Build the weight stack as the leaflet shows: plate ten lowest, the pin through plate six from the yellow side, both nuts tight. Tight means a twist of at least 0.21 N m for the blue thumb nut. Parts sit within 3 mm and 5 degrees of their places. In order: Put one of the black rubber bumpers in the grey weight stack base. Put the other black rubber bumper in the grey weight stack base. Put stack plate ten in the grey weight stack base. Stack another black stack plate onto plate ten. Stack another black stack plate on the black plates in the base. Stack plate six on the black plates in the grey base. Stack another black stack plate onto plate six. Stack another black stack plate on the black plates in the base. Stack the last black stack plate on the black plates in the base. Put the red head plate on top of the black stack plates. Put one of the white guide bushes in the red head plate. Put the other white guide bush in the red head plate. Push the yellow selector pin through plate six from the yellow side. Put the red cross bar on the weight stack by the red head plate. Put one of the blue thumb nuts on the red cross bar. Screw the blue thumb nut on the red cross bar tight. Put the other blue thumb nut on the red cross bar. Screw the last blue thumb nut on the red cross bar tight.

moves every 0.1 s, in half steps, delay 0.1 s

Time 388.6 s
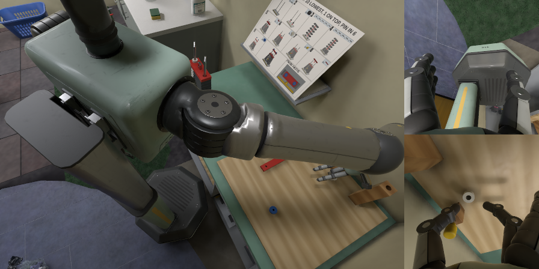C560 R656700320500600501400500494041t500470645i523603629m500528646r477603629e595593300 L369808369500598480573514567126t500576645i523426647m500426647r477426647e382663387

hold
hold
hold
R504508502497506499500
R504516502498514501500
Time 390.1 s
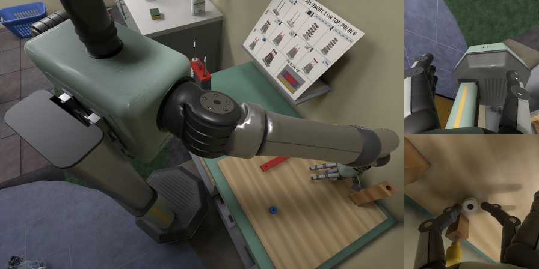C560 R657710320500600500401500510030t500475645i523603629m500523646r477603629e594601306 L369808369500598480573514567126t500576645i523426647m500426647r477426647e382663387

Rt500501500i500500501m500499500r500500499
Rt500504500m500496500r500501500
Rt500502500m500500501
Rt500504499i500499501m500494498r500500501
Rt500507498i500497502m500488496r500495504
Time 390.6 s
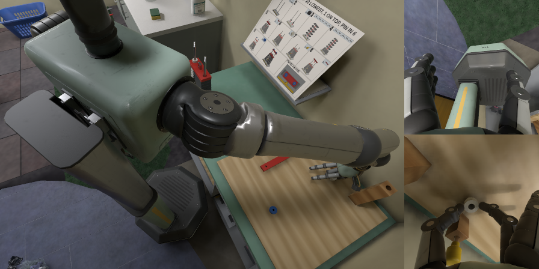C560 R657710320500600500401500510025t500478645i523601631m500520646r477603629e594601306 L369808369500598480573514567126t500576645i523426647m500426647r477426647e382663387

Rt500510497i500494505m500484494r500494505
Ri500493505m500486496r500494505
Rt500511497i500494505r500494505
Ri500493505r500494505
Ri500493504m500486495r500493505
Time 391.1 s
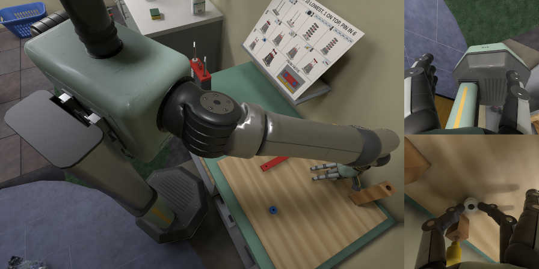C560 R657710320500600500401500510022t500479644i523593637m500519646r477594636e594601306 L369808369500598480573514567126t500576645i523426647m500426647r477426647e382663387

Rt500509497i500494504r500493504
Ri500494504r500494504
Ri500493504m500486495r500494504
R503502501i500496502r500493504
Rt500508497m500487495r500497502
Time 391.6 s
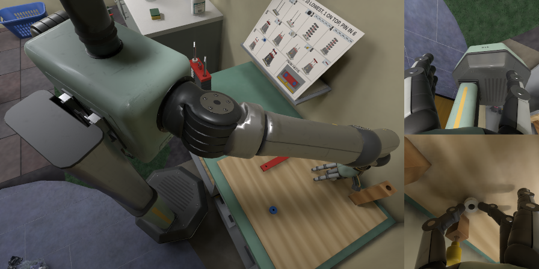C560 R657710320500600500401500510022t500479644i523583643m500519646r477585642e594601306 L369808369500598480573514567126t500576645i523426647m500426647r477426647e382663387

Ri500498501
Ri500497501r500499500
Rr500500499
R502498503t500509497i500498501m500486495r500500499
R502488503t500510497i500497501r500497501
R490470511r500495502e508456451
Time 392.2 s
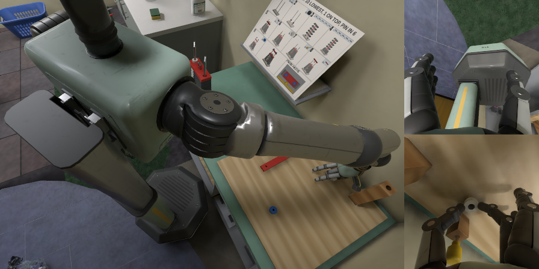C560 R657708320500600500401500510022t500479644i523579645m500518646r477582643e594600305 L369808369500598480573514567126t500576645i523426647m500426647r477426647e382663387

R472452524
R447444539
R424442553
R410442564
R406444568
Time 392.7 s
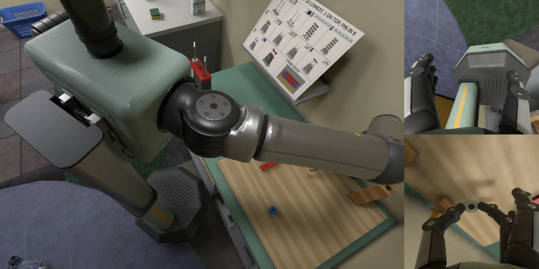C560 R641694330501600501401501511022t500479644i523577645m500518646r477578645e594587290 L369808369500598480573514567126t500576645i523426647m500426647r477426647e382663387

R405448571
R407452567
R407452567
R406450568
R407450570e500480496
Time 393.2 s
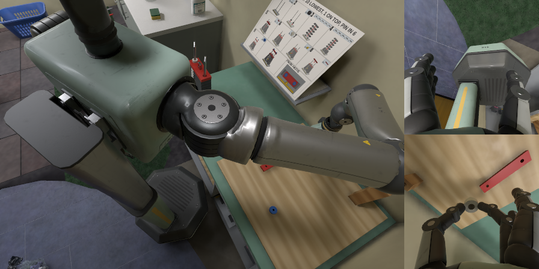C560 R615679348501600501401500510022t500479644i523577645m500518646r477578645e594584288 L369808369500598480573514567126t500576645i523426647m500426647r477426647e382663387

R409452569e501478506
R409454569e501472518
R409456569e503458528
R411454570e500446539
R410452568e496436544
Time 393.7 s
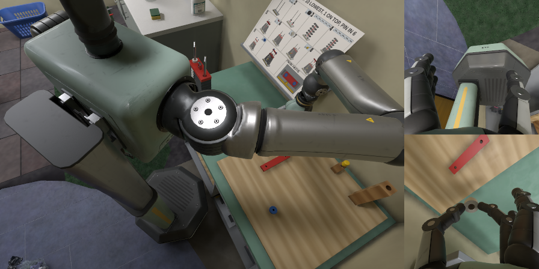C560 R590666366501600501401500510022t500479644i523577645m500518646r477578645e595574302 L369808369500598480573514567126t500576645i523426647m500426647r477426647e382663387

R407452567e492440549
R409450569e487438552
R411450570e482442555
R412448567e472434559
R412450567500500500500e468436559
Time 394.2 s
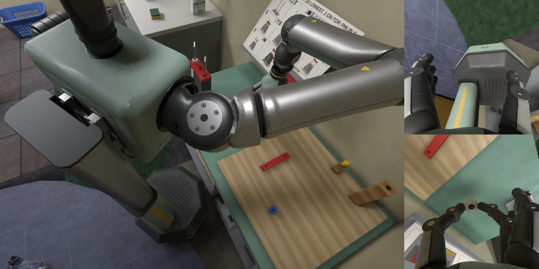C560 R565651384500600500401500511022t500479644i523577645m500518646r477578645e590557324 L369808369500598480573514567126t500576645i523426647m500426647r477426647e382663388

R411448570e465446558
R410450575e462454560
R409452578e448442561
R412456579e440440559
R413460580e439454558
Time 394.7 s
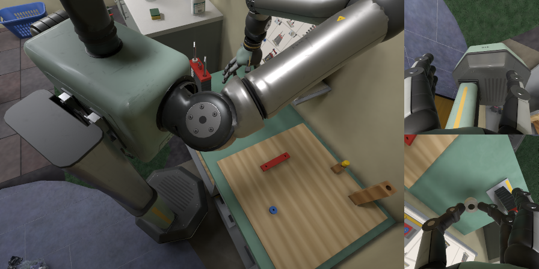C560 R541637403501600501401501511022t500479644i523577645m500518646r477578645e575543346 L369808369500598480573514567126t500576645i523426647m500426647r477426647e382663387

R414464582e441470557
R414468587e435476558
R414472589e428480559
R415476591e424484555
R422480584e427486546
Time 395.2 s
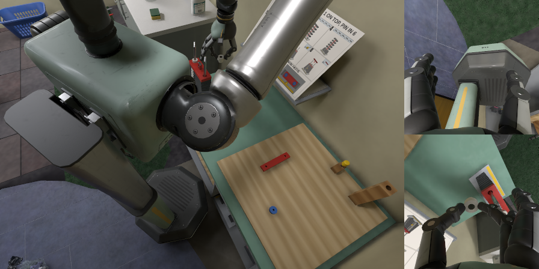C560 R518628425501600501401501511022t500479644i523577645m500518646r477578645e553538367 L369808369500598480573514567126t500576645i523426647m500426647r477426647e382663388

R437486570
R459494548
R480500526
R494502513
hold
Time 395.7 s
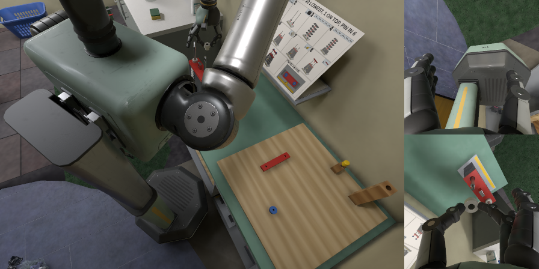C560 R508625436501600501401501511022t500479644i523577645m500518646r477578645e541539374 L369808369500598480573514567126t500576645i523426647m500426647r477426647e382663387

hold
R497508499499502503500
R495516491500502507500
R494524487501502509500
R494530487501500509500t500509497m500487496
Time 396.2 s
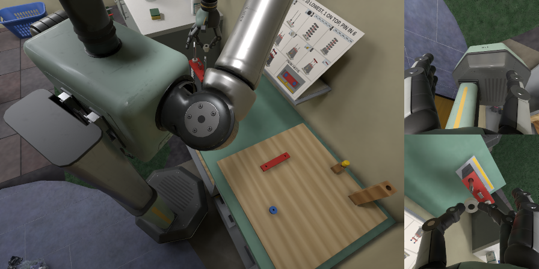C560 R507628433497600501401497512022t500479644i523577645m500518646r477578645e546541373 L369808369500598480573514567126t500576645i523426647m500426647r477426647e382663387

R497532490
R497532499499500503500
R498532504
R499530505
R500530504502500499500m500488496
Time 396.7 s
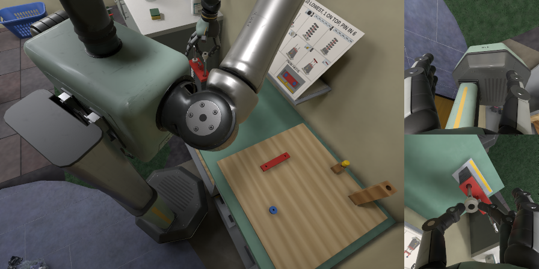C560 R507636432494600501401494512022t500479644i523577645m500519646r477578645e550546374 L369808369500598480573514567126t500576645i523426647m500426647r477426647e382663387

R499532503506502499500t500508497
R501532502520502498500
R500530500531502498500e548496464
R499528498540502497500
R499526498546502495500
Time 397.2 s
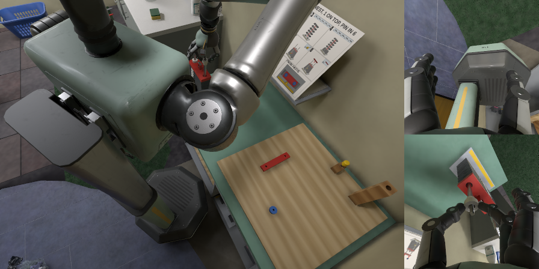C560 R507643431497597523401494512022t500479644i523577645m500519646r477578645e558549370 L369808369500598480573514567126t500576645i523426647m500426647r477426647e382663387

R499528498550502493500
R497532499548502494500
R497540502536502497500
R499548503518502499500t500509497m500487495e503520505
R500556504502500496500e490516515
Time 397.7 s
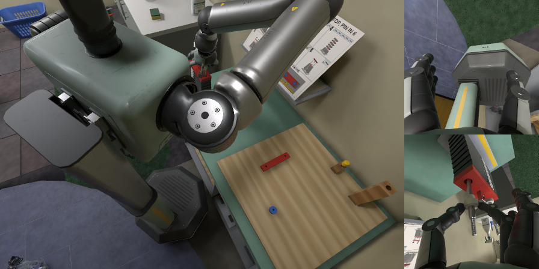C560 R507652430501584554401494512020t500480644i523577645m500518646r477578645e564556368 L369808369500598480573514567126t500576645i523426647m500426647r477426647e382663387

R499558505492498495500
R499546505492500495500
R499532505
R500518504499500498500
R500512504t500510497m500486496
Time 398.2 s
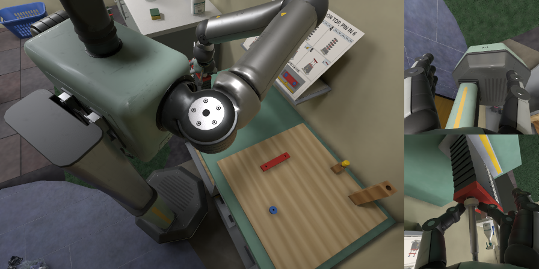C560 R507662431504586551401498512021t500480644i523577645m500518646r477578645e562561372 L369808369500598480573514567126t500576645i523426647m500426647r477426647e382663388

Rm500485495
hold
hold
Rm500485495
hold
R499506505
R497506507t500509497m500486495
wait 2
Rt500504499m500493498
Rt500501500m500500501
Rt500499500m500501500
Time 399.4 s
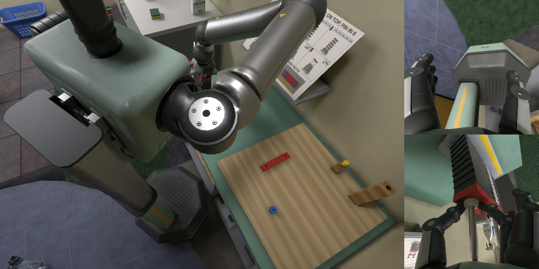C560 R507663431504586551401498512022t500479644i523577645m500519646r477578645e561562373 L369808369500598480573514567126t500576645i523426647m500426647r477426647e382663387

Rm500501500
Rt500499500
Rt500499500m500501500
Rt500495500i500502499m500505500r500502499
Rt500490500i500512494m500509500r500512494
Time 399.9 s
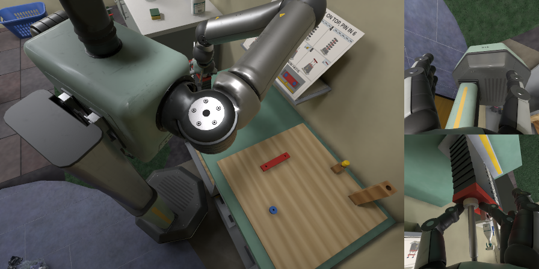C560 R507663431504586551401498512026t500477644i523577645m500521647r477578645e561562373 L369808369500598480573514567126t500576645i523426647m500426647r477426647e382663387

Rt500488500i500517491r500517491
Rt500488500i500514492r500514492
Rt500490500i500513491m500503500r500512491
Ri500510492r500508494
Rt500501501r500507494
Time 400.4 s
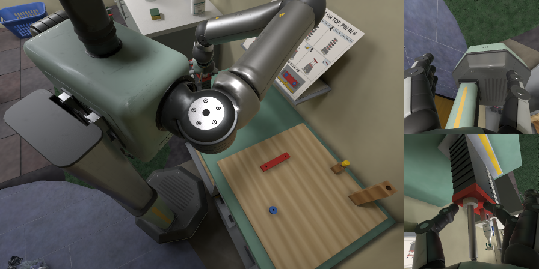C560 R507663431504586551401498512048t500464644i523596635m500529647r477597634e561562373 L369808369500598480573514567126t500576645i523426647m500426647r477426647e382663388

Rt500504501i500504496
Rt500505501i500502498
Rt500504500
R501498502i500501499r500501499
R501492497
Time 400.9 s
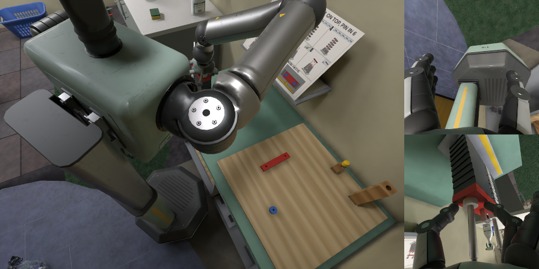C560 R507663431504586551401498512045t500468645i523602630m500530647r477602630e561562372 L369808369500598480573514567126t500576645i523426647m500426647r477426647e382663388

R500480488
R499466479
R512468469499504503500t500497500m500503500e516456469
R533484457500506504500e533468454
R558506444500510504500e551486441
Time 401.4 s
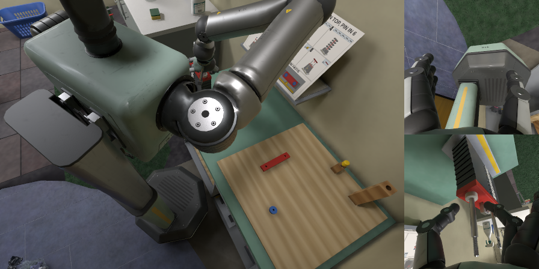C560 R509655424504586551401496513046t500467645i523602629m500531647r477603629e566556366 L369808369500598480573514567126t500576645i523426647m500426647r477426647e382663387

R577528435499516505500e566504428
R588540433498520504500
R590546436496524500500
R590548441496524498500
R592550447495524496500e554542419
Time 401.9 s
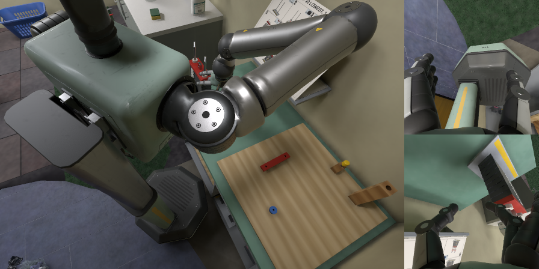C560 R531663406510587549405494530050t500466645i523602629m500533647r477603629e583563348 L369808369500598480573514567126t500576645i523426647m500426647r477426647e382663387

R593552449497524495500e551554411
R596554454497526495500e547566399
R595554457497526495500e536562392
R601554458499526494500e532560387
R603552461500524496500e522540386
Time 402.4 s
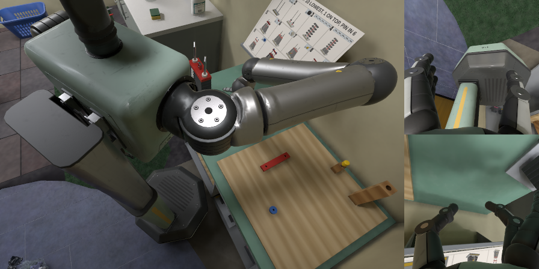C560 R557677392524587543414498551050t500466645i523602629m500533647r477603629e594580324 L369808369500598480573514567126t500576645i523426647m500426647r477426647e382663387

R603552461500524496500e512536388 Le488496503
R601544462500524493500e505536387
R602540460500524493500
R607536457501524495500
R609528456503524493500
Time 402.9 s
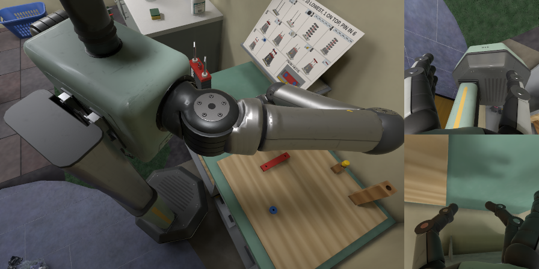C560 R585689380537586536428502569050t500466645i523602629m500533647r477603629e596588302 L369808369500598480573514567126t500576645i523426647m500426647r477426647e382663387

R607520449503526493500
R605514449504524491500
R601506446504522491500
R602502441505524492500
R600496437505524492500
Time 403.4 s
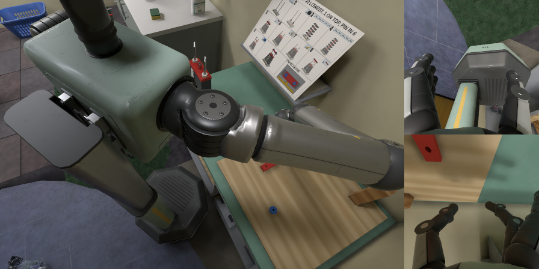C560 R614692365550582529445504584050t500466645i523602629m500533647r477603629e593589285 L369808369500598480573514567126t500576645i523426647m500426647r477426647e382663387

R596494435505524492500
R594490434505522492500
R596486431505522490500
R595484429505524490500
R590484429505524490500
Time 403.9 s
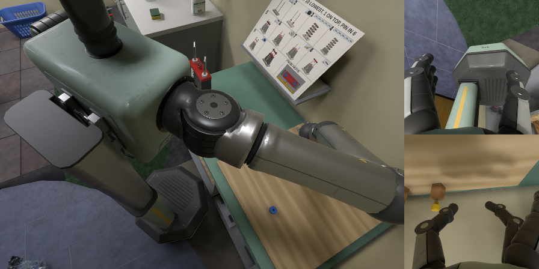C560 R641689345562576521465502594050t500466645i523602629m500533647r477603629e589588272 L369808369500598480573514567126t500576645i523426647m500426647r477426647e382663387

R579484438507520491500
R562486448507516491500
R544490464503510493500
R523496484501504497500
R508500498
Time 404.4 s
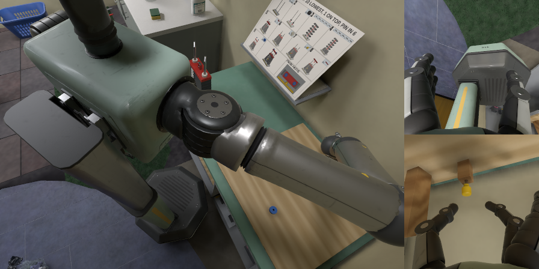C560 R658685331569571515479500598050t500466645i523602629m500533647r477603629e586587267 L369808369500598480573514567126t500576645i523426647m500426647r477426647e382663387

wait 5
R499502503
hold
hold
R502508503t500502500m500498500
R508516505500502500500m500496500
